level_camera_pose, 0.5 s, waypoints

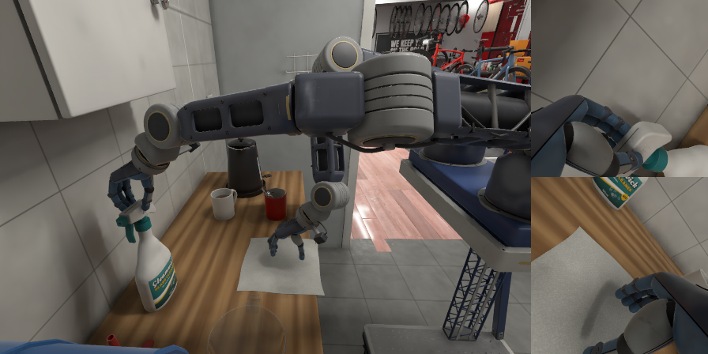R 35 495 562, 0 100 0, -96 0 29, 66, tips 13 0 105, 17 78 106, 3 78 106, -10 78 103. L -283 262 471, -15 99 4, 96 16 -23, 20, tips 10 -21 104, 17 -53 105, 3 -53 105, -11 -52 103. Camera 531, -2 42 91, 100 5 0
R509624391500600500404500529066t500500500i500500500m500500500r500500500 L429566368485599504596516477020t500500500i500500500m500500500r500500500

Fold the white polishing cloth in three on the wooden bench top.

R509621391500600500404500529081t500491499i500509499m500509500r500510499 L429566368485599504596516477031t503504500i498493500m500493499r500493499
